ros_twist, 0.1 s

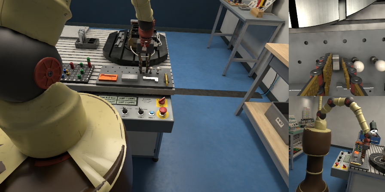R 586 -352 944, 0 0 -100, -23 -97 0, 22. Base. Camera -250 -154 1505, 72 -18 -67, -21 -98 4

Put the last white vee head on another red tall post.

twist: {linear: {x: -0.003, y: 0.008, z: -0.023}, angular: {x: 0.00, y: 0.00, z: 0.00}}
gripper: {position: 0.022}
cmd_vel: {linear: {x: 0.000, y: 0.000}, angular: {z: 0.00}}
